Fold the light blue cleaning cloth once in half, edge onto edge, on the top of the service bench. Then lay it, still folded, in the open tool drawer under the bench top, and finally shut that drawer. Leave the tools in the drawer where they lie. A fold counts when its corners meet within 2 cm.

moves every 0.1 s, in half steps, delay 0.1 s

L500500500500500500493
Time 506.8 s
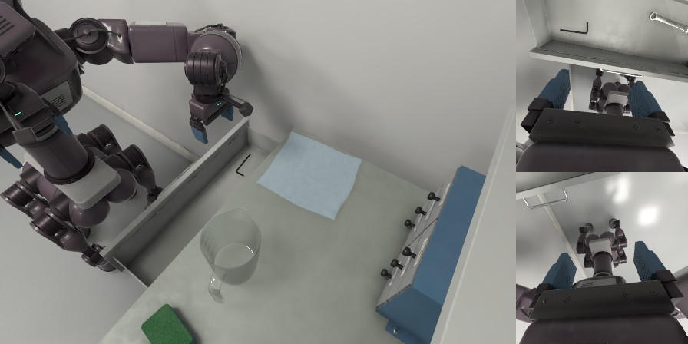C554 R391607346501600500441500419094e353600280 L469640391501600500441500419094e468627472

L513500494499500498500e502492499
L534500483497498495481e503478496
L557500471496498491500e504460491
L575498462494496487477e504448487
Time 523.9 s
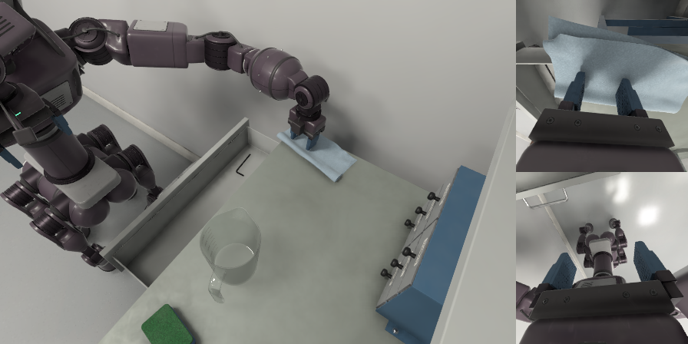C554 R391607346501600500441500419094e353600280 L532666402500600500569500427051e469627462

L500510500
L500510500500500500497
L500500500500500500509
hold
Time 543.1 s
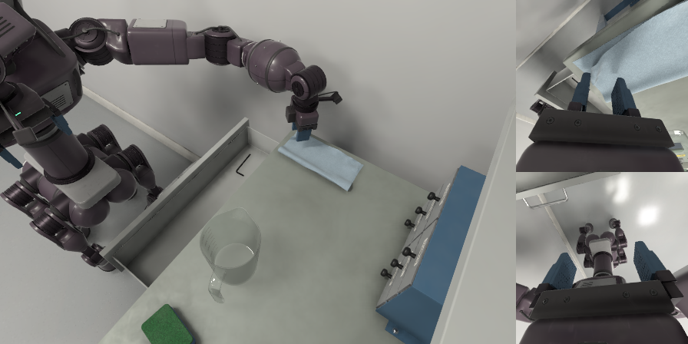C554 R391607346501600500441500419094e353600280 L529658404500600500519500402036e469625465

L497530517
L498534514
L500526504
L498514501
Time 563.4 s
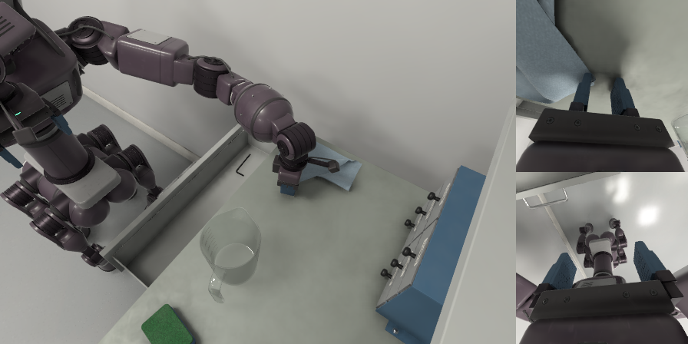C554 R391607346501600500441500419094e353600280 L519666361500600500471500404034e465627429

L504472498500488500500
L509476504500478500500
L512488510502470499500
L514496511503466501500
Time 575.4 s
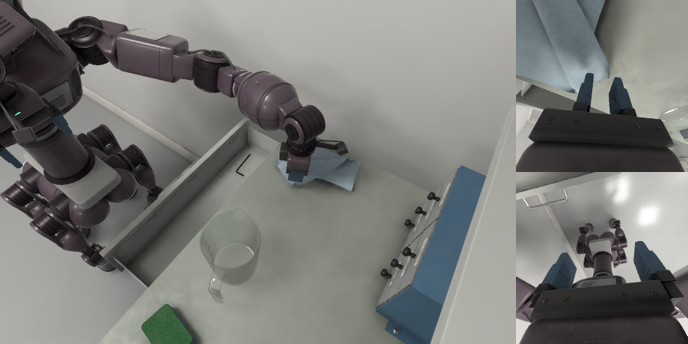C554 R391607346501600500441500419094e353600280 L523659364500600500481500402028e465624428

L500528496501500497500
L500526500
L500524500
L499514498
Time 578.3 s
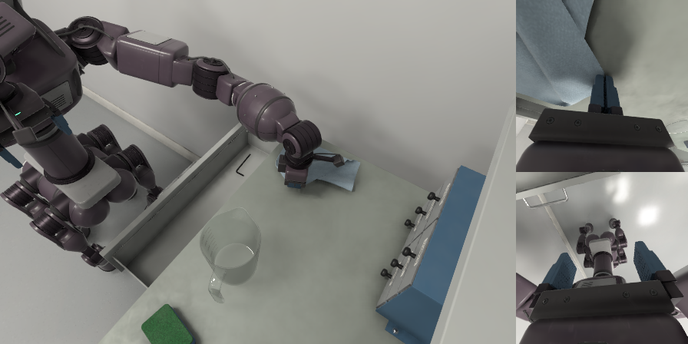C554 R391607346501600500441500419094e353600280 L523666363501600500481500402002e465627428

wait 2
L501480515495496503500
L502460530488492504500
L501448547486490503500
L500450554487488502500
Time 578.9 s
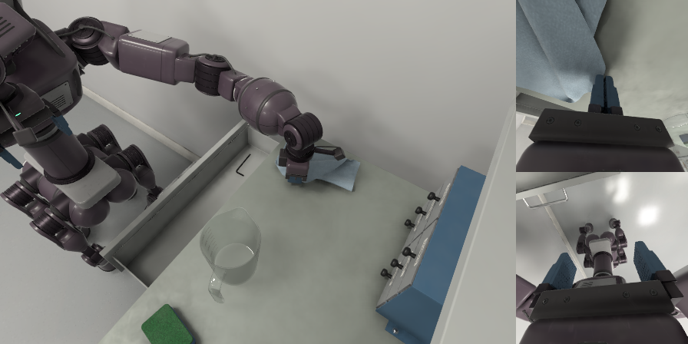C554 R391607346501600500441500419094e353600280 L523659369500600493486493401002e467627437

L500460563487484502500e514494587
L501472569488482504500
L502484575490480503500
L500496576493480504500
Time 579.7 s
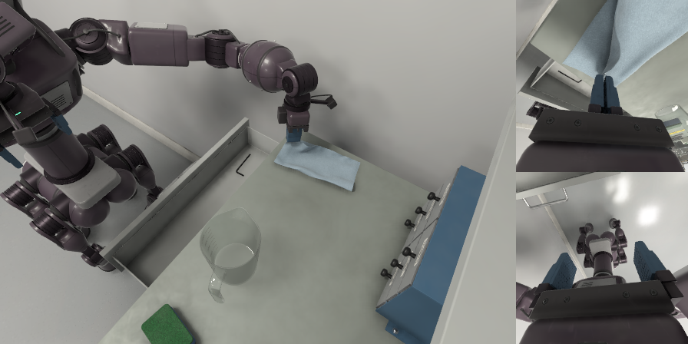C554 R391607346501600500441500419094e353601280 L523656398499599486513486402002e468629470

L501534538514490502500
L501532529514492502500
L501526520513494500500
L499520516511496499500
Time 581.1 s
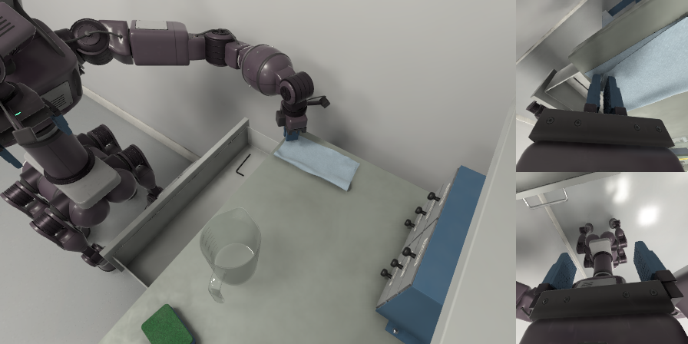C554 R391607346501600500441500419094e353600280 L523665407500600500521500402010e467631473

L500500500500500500507
L499500503
L499500507500500500522
L498500510
L498498510
L499492507
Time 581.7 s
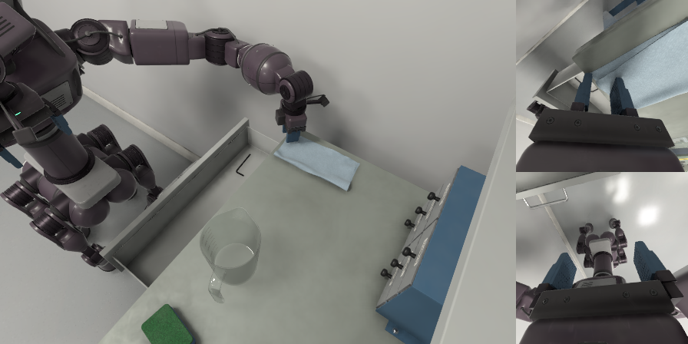C554 R391607346501600500441500419094e353600280 L523665408500600500521500402032e467631475

L499486503
L501480497
L502480495
L500488496
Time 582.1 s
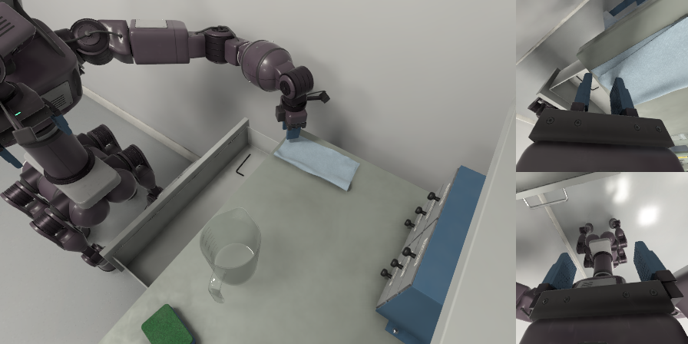C554 R391607346501600500441500419094e353600280 L523661408500600500521500402032e467629474

L499496498
hold
hold
L499500498500492500500
L499500494500482500500
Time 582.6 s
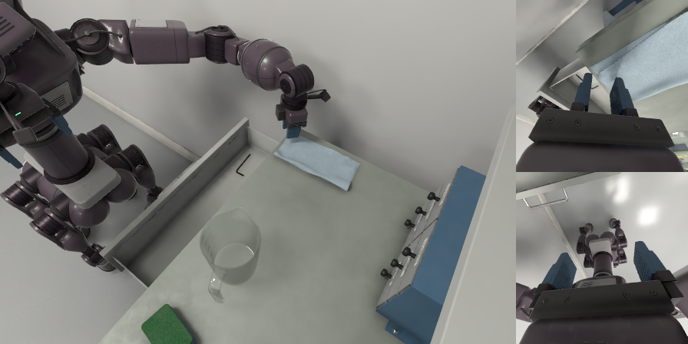C554 R391607346501600500441500419094e353600280 L523661408500600500525500403032e468629474

L497498490500474500500
L496496488500468500500e502496495
L494496487500464500500
L494496487500464500500
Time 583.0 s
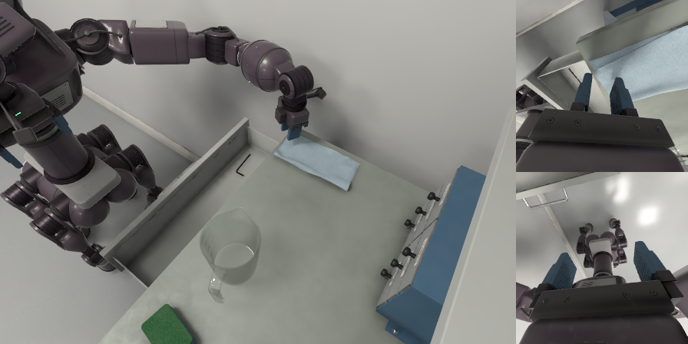C554 R391607346501600500441500419094e353601280 L522660405500600500549500413032e468629473

L495496485500464500500
L496498487499464498500
L496498487499464498500
L496498488500464500500
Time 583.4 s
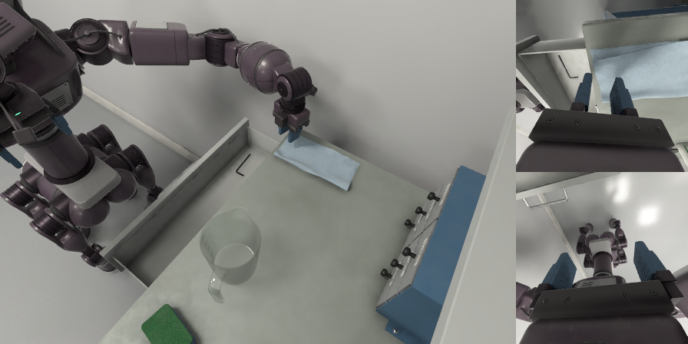C554 R391607346501600500441500419094e353601280 L521659402501600499571499429032e468630471

L496496487500468500500
L495498489500470500500
L496498493500478500500
L497498495500486500500
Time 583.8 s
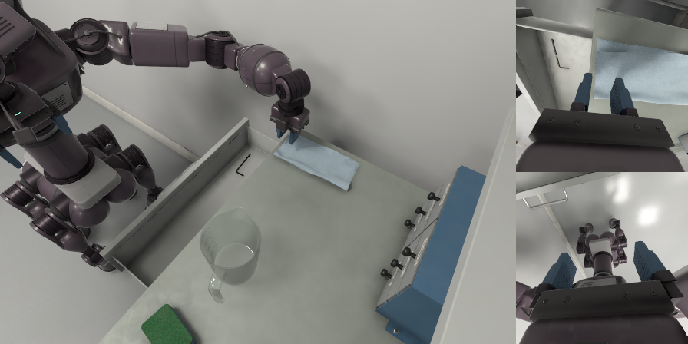C554 R391607346501600500441500419094e353601280 L520659400501600500582499443032e468631469

L498500496500492500500
hold
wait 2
L501502502
L501506502
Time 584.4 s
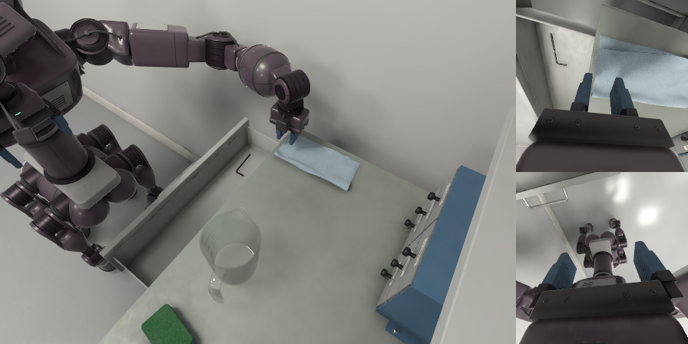C554 R391607346501600500441500419094e353601280 L520659400501600500584499446032e468631469

L500510500
L497510499501500502500
L498510501
L498510501501500502500
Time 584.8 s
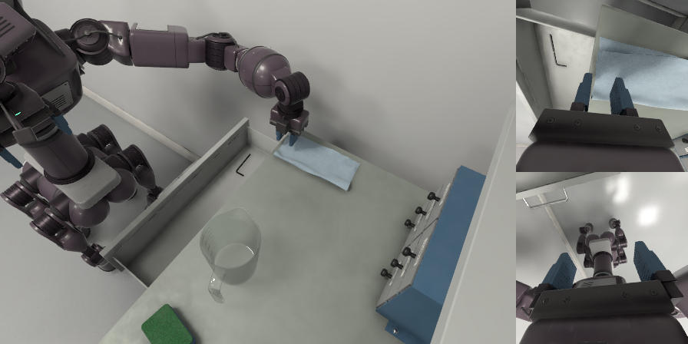C554 R391607346501600500441500419094e353601280 L519661400500600500584500446032e468632469

L498510501
L498510501501500502500
L500510500
L500510500
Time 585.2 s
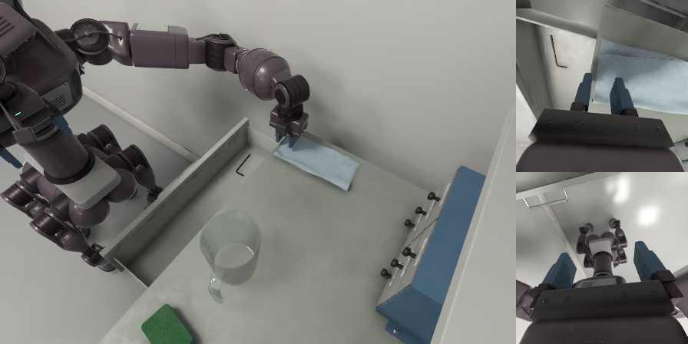C554 R391607346501600500441500419094e353601280 L519663400499600501584501446032e468633468

L500510500
L500510500
L500512500
L500512500
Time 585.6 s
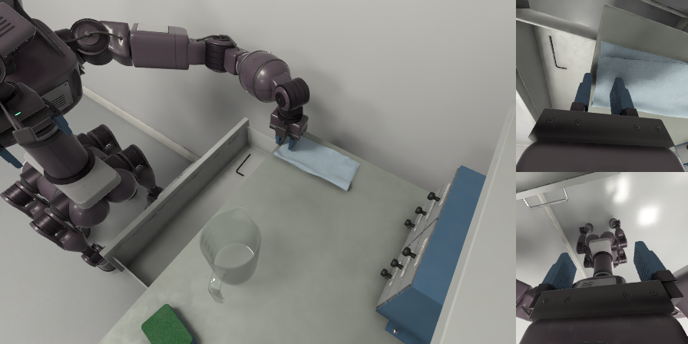C554 R391607346501600500441500419094e353601280 L519665400499600501584501446032e468634468

L500510500
L500510500
L500500500
hold
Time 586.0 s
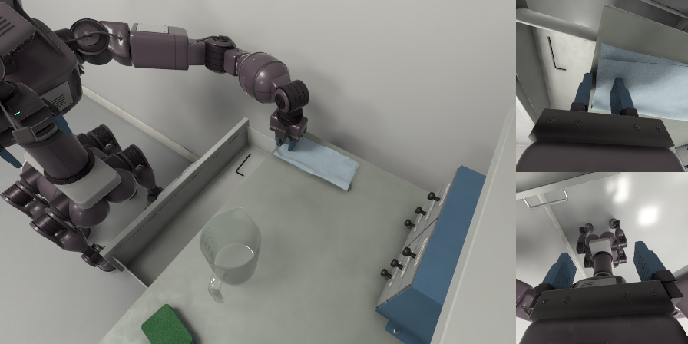C554 R391607346501600500441500419094e353601280 L519666400499600500584501446032e467634469

hold
hold
hold
hold
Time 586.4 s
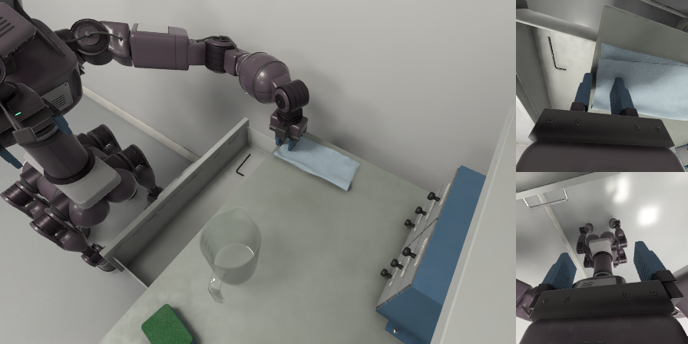C554 R391607346501600500441500419094e353601280 L519666400499600500584501446032e468634469

L504502496
L513504491496498497500
L521504487495498494500
L522504487496498493500
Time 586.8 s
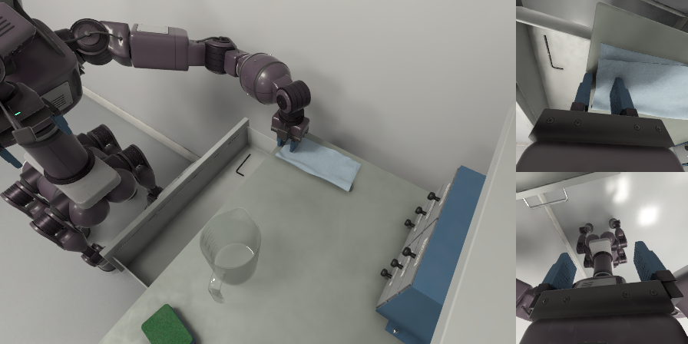C554 R391607346501600500441500419094e353601280 L522666398502600498585497447032e468634467

L517504489497500495469
hold
hold
L500504500
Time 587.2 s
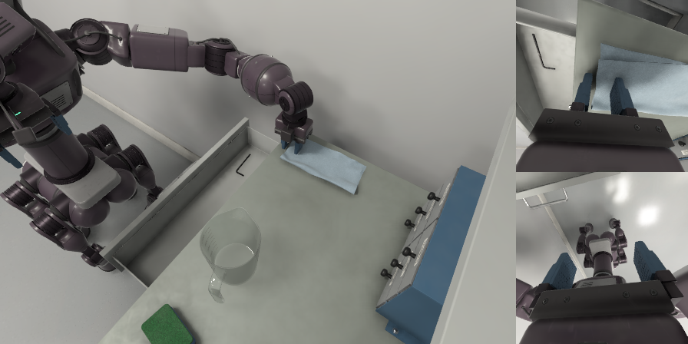C554 R391607346501600500441500419094e353601280 L524667397504600497585495447026e468634465

hold
hold
hold
hold
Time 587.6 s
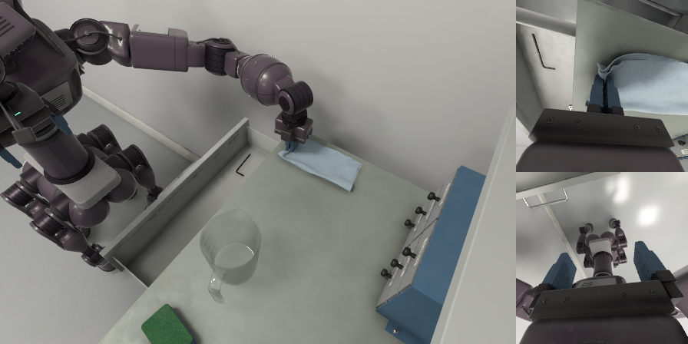C554 R391607346501600500441500419094e353601280 L524666397504600497585495447004e468634465

L501506502
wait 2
L509480496
L518456491
L523432484
L525420483
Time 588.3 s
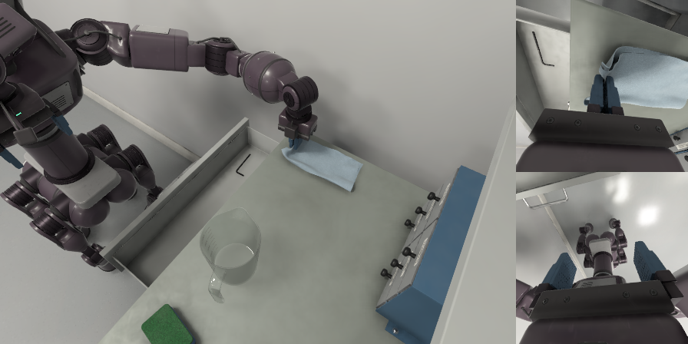C554 R391607346501600500441500419094e354601280 L527658395503600497585496447004e469630461

L531410482499502498500
L532408479500504500500
L532404479502508499500
L529400481502512499500
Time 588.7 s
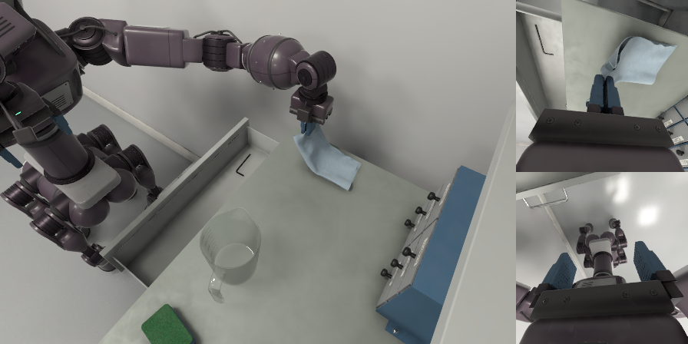C554 R391607346501600500441500419094e354600280 L534638391503600497583495444004e470617448

L524398486502520499500
L516400487502528499500
L503410487502534499500
L488424486502536499500
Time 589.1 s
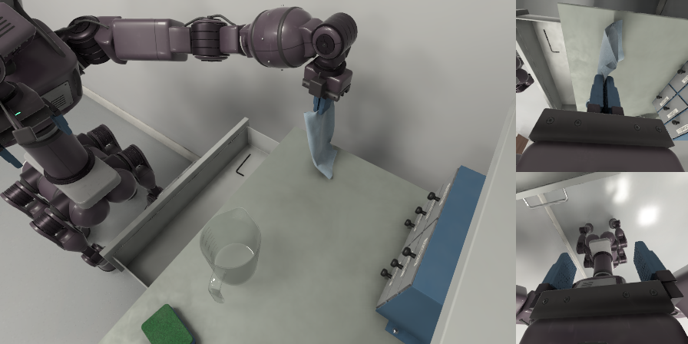C554 R391607346501600500441500419094e353600280 L536614388503600497568496427004e466599433

L471446479502538499500
L453468472502538499500
L434486466500538500500e516524546
L420496462501536502500e513516549
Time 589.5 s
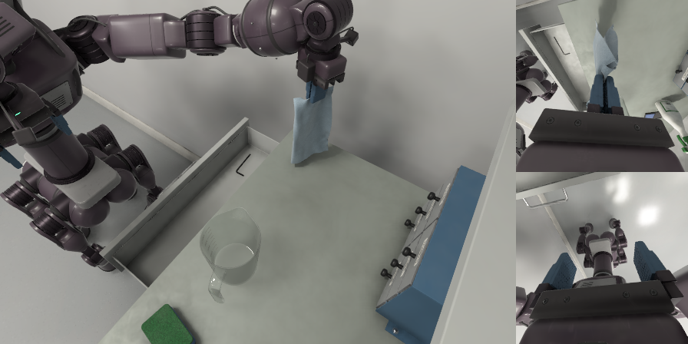C554 R391607346500600500441500419094e353601280 L525607381503600497545496411004e467598436

L411500460502536504500e509510540
L410504458502538504500e505506529
L414506458501538502500e502494521
L414504458499538503500e498480519
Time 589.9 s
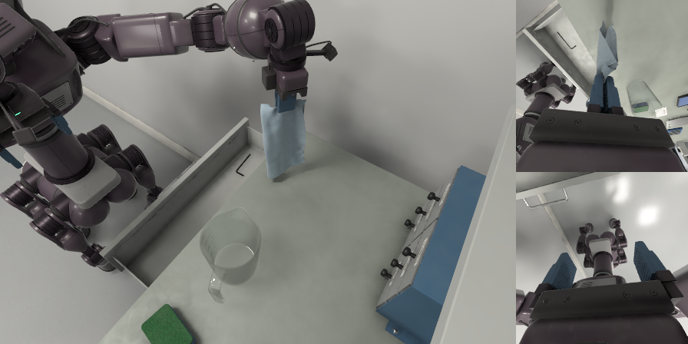C554 R391607346500600500441500419094e354601280 L508608373502600498521498402004e468599443

L411500460499536503500e496468513
L412504459501536502500e493462508
L414504458501538502500e491460500
L412504459501538502500e491464491
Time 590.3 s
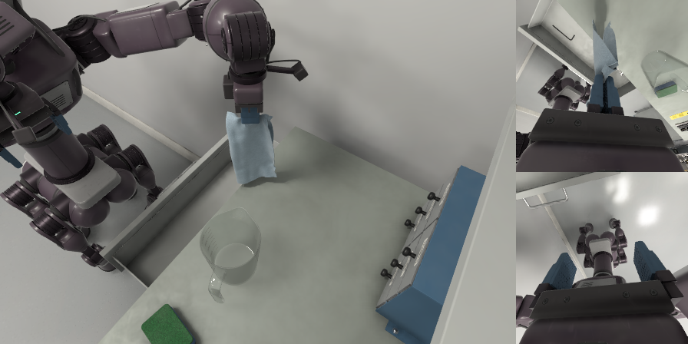C554 R391607346500600500441500419094e353601280 L487609363501600499490499401004e467591444

L411502457501538502500e490470485
L411502457501536502500e492484475
L414504458501536502500e493494468
L414502458501538502500
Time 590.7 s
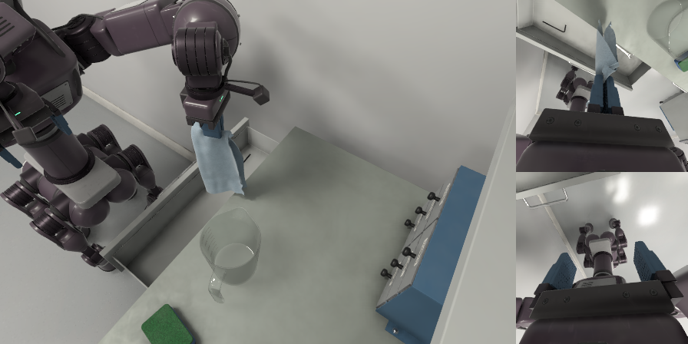C554 R391607346500600500441500419094e353601280 L468609354500600500463500407004e465587439

L419500462501534502500
L428502467501530502500
L447504475500524500500
L464502482500516500500
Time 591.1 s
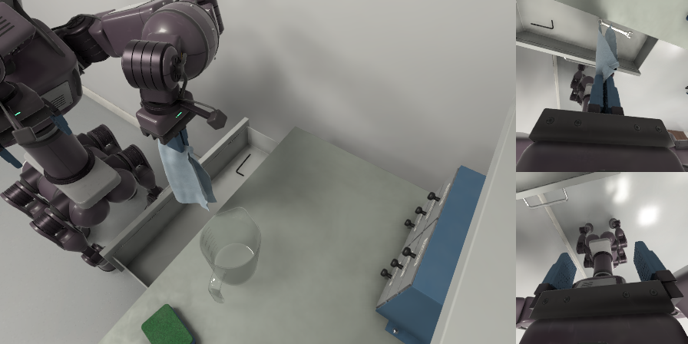C554 R391607346501600500441500419094e353601280 L455610348500600500446500416003e463587432

L482500491500508500500
hold
L500500500
hold
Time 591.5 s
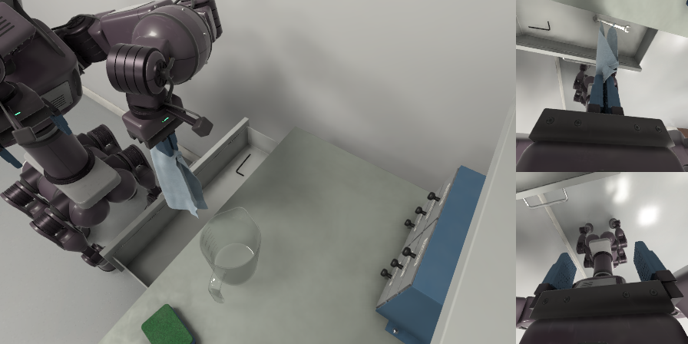C554 R391607346501600500441500419094e353600280 L452610347500600500443500418003e463587430

hold
hold
hold
hold
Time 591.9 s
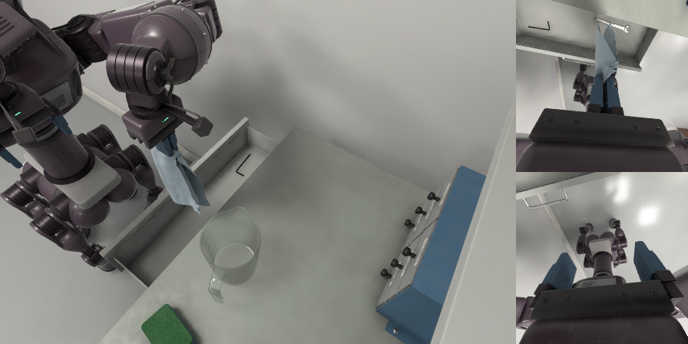C554 R391607346501600500441500419094e353600280 L452610347500600500443500418003e463587430

hold
hold
hold
hold
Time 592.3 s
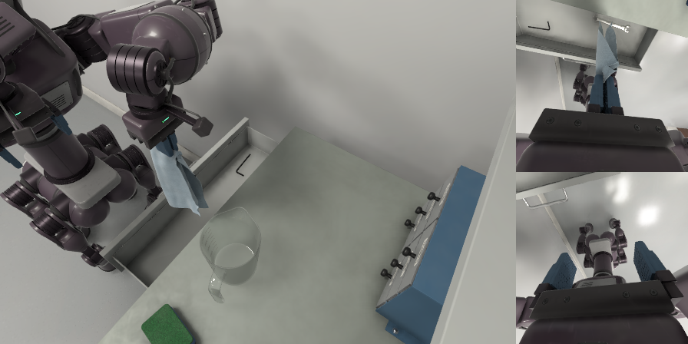C554 R391607346501600500441500419094e353600280 L452610347500600500443500418003e463587430

hold
hold
hold
hold
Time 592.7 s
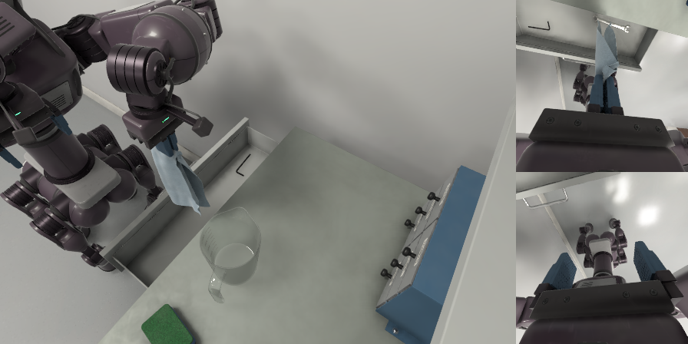C554 R391607346501600500441500419094e353600280 L452610347500600500443500418003e463587430

hold
hold
hold
hold
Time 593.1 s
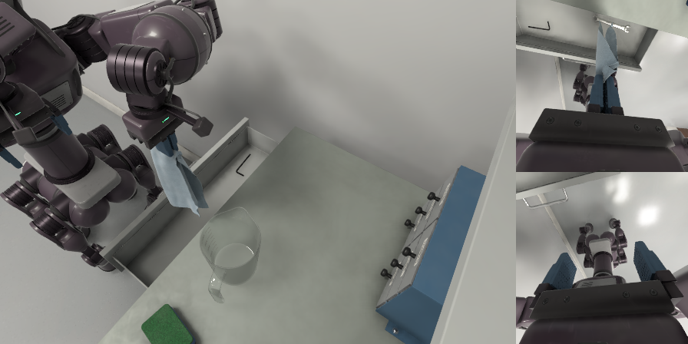C554 R391607346501600500441500419094e353600280 L452610347500600500443500418003e463587430

hold
hold
hold
hold
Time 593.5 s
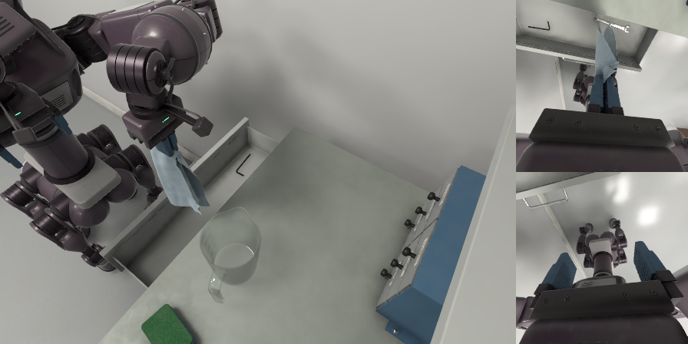C554 R391607346501600500441500419094e353600280 L452610347500600500443500418003e463587430

hold
hold
hold
hold
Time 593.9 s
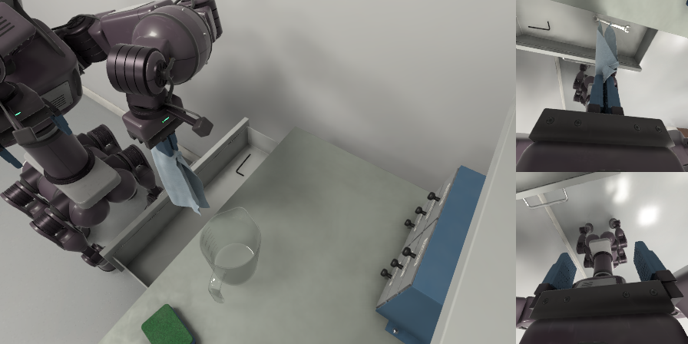C554 R391607346501600500441500419094e353601280 L452610347500600500443500418003e463587430

hold
hold
hold
L496526500
L492556502e508522507
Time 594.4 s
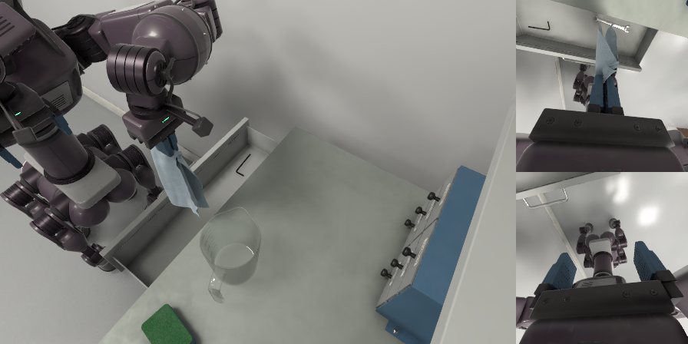C554 R391607346501600500441500419094e353600280 L452612347500600500443500418003e463588431

L490582503e511532508
L489590501e513540507
L487596500501502502500e512546505
L487598502e509546504
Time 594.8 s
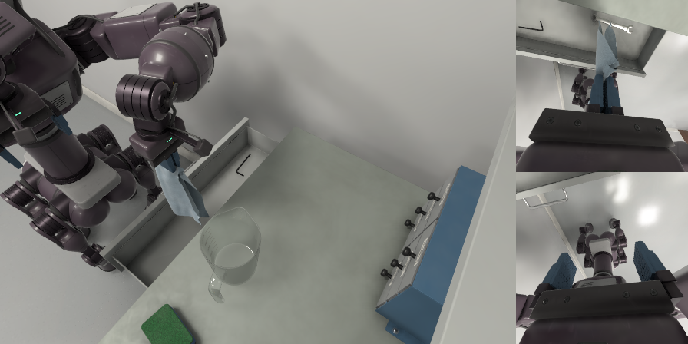C554 R391607346501600500441500419094e353601280 L450628347500600500443500418003e465597432

L495592512e509542513
L507582523
L523570538
L535560552
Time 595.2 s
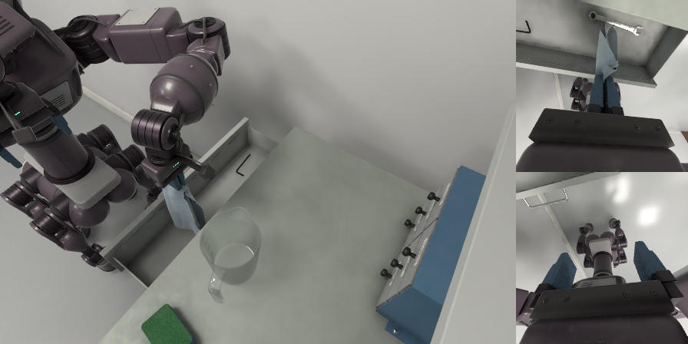C554 R391607346501600500441500419094e353600280 L451649352499600500442500418003e468605437

L544554561
L546556564
L546562566e508518570
L547568568e505518569
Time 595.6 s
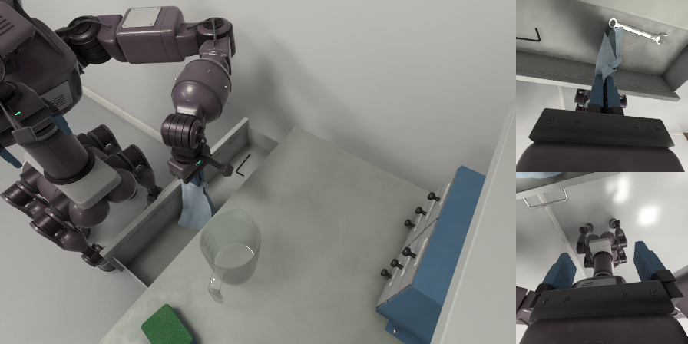C554 R391607346501600500441500419094e353601280 L461662366499600500442500419003e470610452

L546570566e501522564
L543568564502500504500e498522555
L541564560504500504500
L539566556505500506500
